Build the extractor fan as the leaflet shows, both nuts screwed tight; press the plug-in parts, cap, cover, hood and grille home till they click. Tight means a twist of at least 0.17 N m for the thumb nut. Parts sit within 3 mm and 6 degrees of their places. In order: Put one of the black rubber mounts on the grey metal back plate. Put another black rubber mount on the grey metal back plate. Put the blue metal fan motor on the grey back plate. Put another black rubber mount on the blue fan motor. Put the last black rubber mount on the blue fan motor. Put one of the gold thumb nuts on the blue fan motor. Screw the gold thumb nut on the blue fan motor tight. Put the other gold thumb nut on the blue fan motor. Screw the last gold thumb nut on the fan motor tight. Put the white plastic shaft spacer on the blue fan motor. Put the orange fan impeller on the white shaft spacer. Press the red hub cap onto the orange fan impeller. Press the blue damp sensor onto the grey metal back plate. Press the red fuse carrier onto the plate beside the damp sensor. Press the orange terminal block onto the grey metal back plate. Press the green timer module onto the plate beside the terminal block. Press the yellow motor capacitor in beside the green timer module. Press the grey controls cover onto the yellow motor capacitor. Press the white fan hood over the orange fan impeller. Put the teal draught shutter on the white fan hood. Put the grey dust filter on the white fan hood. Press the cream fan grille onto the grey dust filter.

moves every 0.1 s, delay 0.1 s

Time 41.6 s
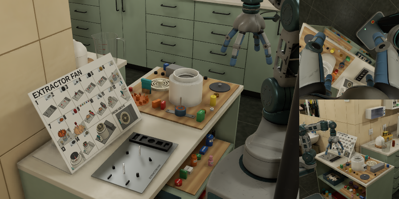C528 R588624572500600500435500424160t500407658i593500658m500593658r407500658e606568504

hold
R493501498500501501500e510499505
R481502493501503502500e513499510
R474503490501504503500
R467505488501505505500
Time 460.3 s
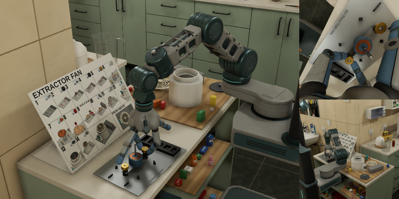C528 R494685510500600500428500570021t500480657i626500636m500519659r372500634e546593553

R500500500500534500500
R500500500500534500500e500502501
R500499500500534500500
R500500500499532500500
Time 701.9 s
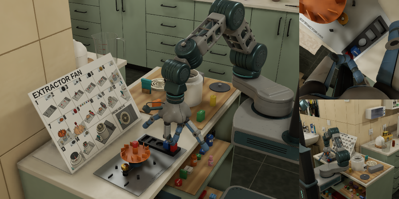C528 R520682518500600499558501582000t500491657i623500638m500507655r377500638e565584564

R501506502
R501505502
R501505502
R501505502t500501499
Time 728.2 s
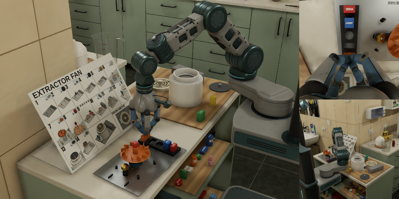C528 R494682536500600500401500483000t500492658i511500658m500509657r489500658e551587569

R500501500
R500502500
hold
R500502500
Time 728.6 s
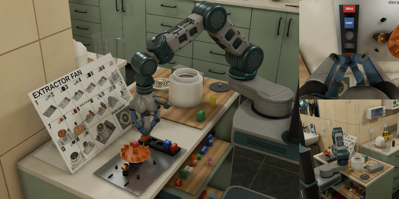C528 R494683536500600500401500483000t500492658i511500658m500509657r489500658e551587569

hold
R501502501
hold
R500502500
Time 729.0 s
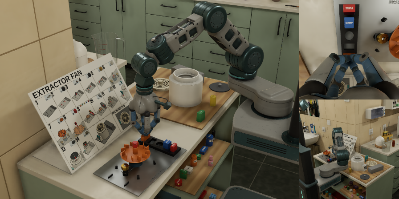C528 R494683536500600500401500483000t500492658i511500658m500509657r489500658e551587569

R500503500
R500504500
hold
R500505500
R500506500
R500500500
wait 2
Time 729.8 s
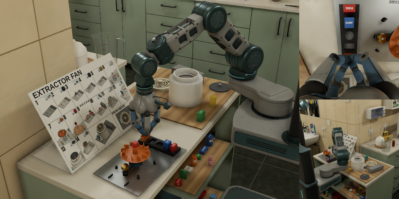C528 R494683536500600500401500483000t500492658i511500658m500509657r489500658e551587568

hold
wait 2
R501496500t500518489m500476484r526500483
R501492500t500510492i483500488m500485489r517500488
R500489500t500490500i502500496m500504497r498500496
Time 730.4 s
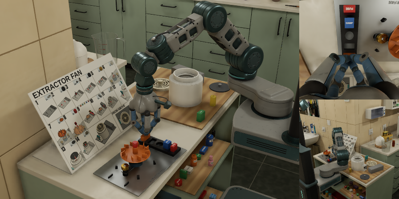C528 R495682536500600500401500483000t500492658i511500658m500509657r489500658e551587569

R501489501499499500500t500477501i518500499m500520500r482500499
R509490506499496499500t500483500i519500500m500521501r481500500
R519489512500493500500t500486500
R523488515500492500500i508500501
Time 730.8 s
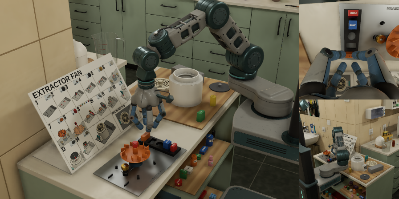C528 R497678538500600500402500480033t500474658i526500657m500526657r474500657e554585571

R524488515500492500500
R523490514500492499500
R524491514500491499500m500501500
R529493518500488499500
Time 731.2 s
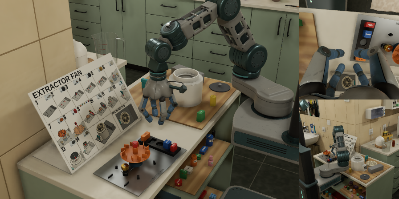C528 R507673544500600499405500467043t500469658i531500657m500530657r469500657e564579576

R535495522501486500500
R538496525501484500500
R538497525500484499500
R537497525500484499500
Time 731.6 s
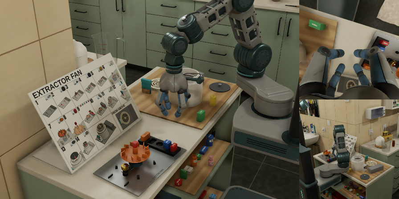C528 R522671554499600500415499448043t500469658i531500658m500531657r469500657e577574584

R537497525500484499500
R537497524500484499500
R536498524500485499500
R526500518501489500500
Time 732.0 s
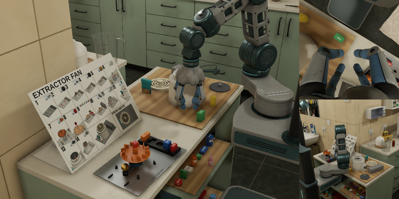C528 R538670565500600499430499429043t500469658i531500658m500531657r469500657e593569592

R515502511501494499500
R509504507500496499500
R509504507500496499500
R510504507500496500500
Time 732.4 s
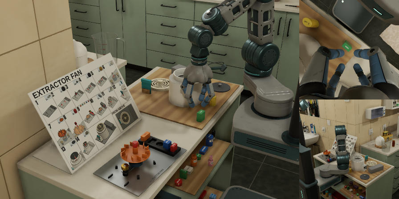C528 R545671570500600499437499422043t500469658i531500658m500531657r469500657e601568595

R509503506500497500500
R505502503
R502501501
hold
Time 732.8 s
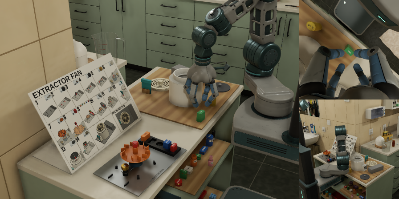C528 R548672572500600499440499420043t500469658i531500658m500531657r469500657e604568596

hold
Rt500496500i505500500m500502500r495500500
Rr492500501
Ri505500500m500501500r492500502
Ri506500500r492500501
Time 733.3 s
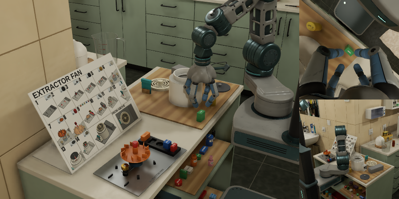C528 R548672572500600500440500420047t500466658i534500658m500532657r466500657e604568596

Ri506500500r492500501
Ri504500500r493500500
Rr493500500
Rr493500500
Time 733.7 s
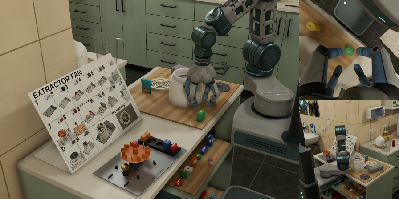C528 R548672572500600500440500420049t500465658i540500658m500533657r456500659e604568596

Rr493500500
Rr493500500
Rr493500500
Rr494500499
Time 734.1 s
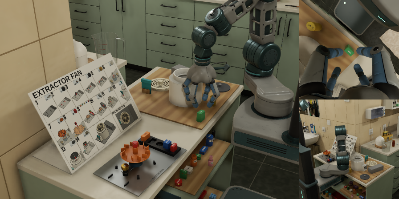C528 R548672572500600500440500420049t500465658i541500658m500533657r449500659e604568596

R500501500r494500499
R501506500r494500499
R503512500r495500499
R504515500
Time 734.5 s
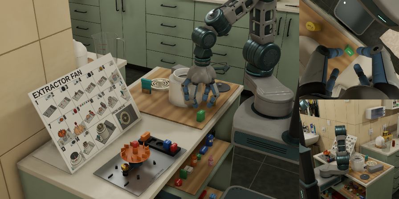C528 R548673572500600500440500420049t500465658i541500658m500533657r441500658e603568596

R504515501500501500500
R503509501
hold
hold
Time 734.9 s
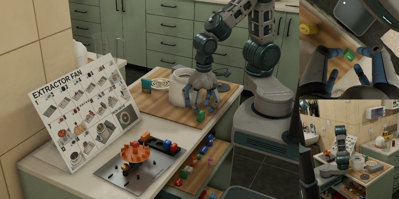C528 R550679572500600500439500420049t500465658i541500658m500533657r438500657e601568595

hold
R499501500
R500503500
R500504500
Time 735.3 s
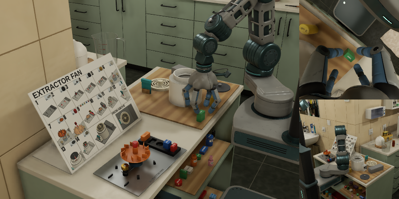C528 R550679572500600500439500420049t500465658i541500658m500533657r438500657e601568595

R500505500
R500506500
R500506500
R500505500
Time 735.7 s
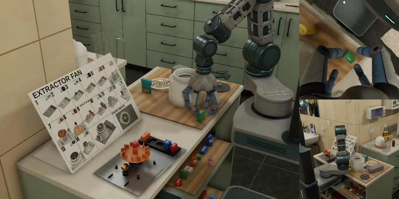C528 R550682572500600500439500420049t500465658i541500658m500533657r438500657e600569594

R500505500
R500504500
R500504500
R500504500
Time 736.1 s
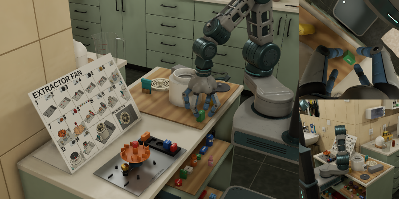C528 R550683572500600500439500420049t500465658i541500658m500533657r438500657e598569593

R500505500
R500504500
R500502500
hold
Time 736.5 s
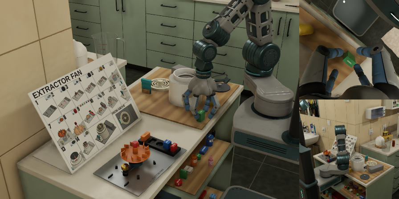C528 R550685572500600500439500420049t500465658i541500658m500533657r438500657e597569593

hold
Rt500507501m500496501
hold
Rt500508500m500496501
Rt500508499m500496501
Rm500496501
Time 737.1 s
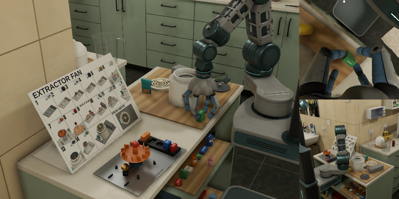C528 R550685572500600500439500420038t500472659i541500658m500529658r438500657e597569593

Rm500496500
Rt500503499m500495500
Rt500504499m500494499
Rt500505498m500494499
Rt500506498m500493499
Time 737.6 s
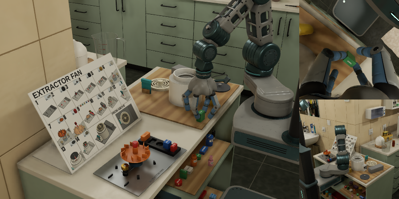C528 R550685572500600500439500420031t500477658i541500658m500526660r438500657e597569593

Rt500506497
Rt500506497m500493498
R500501500
hold
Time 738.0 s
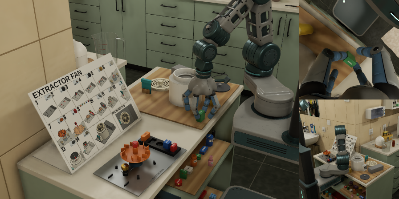C528 R550685572500600499439500420030t500478657i541500658m500527661r438500657e597569593

hold
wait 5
R500499500501500500500
R500497500
R500495500
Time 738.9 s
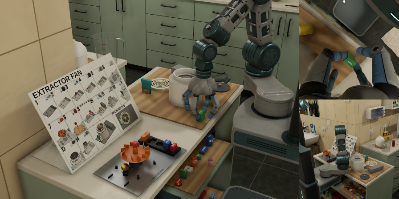C528 R550685572500600500439500420030t500479657i541500658m500527661r438500657e597569593

R500494500
R500495500
R499494500
R497488498
